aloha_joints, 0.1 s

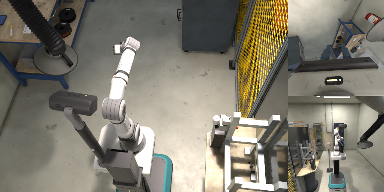R joints 3 -13 111 35 63 -30, 458 94 619, 37 50 -78, -36 86 38, 35. Torso joints 591. Camera -544 -319 1944, 48 15 -87, 13 -99 -10
[0.056, -0.233, 1.946, 0.619, 1.105, -0.530, 0.32, 0.591]

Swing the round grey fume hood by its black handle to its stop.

[-0.032, -0.210, 1.909, 0.646, 1.168, -0.598, 0.33, 0.591]
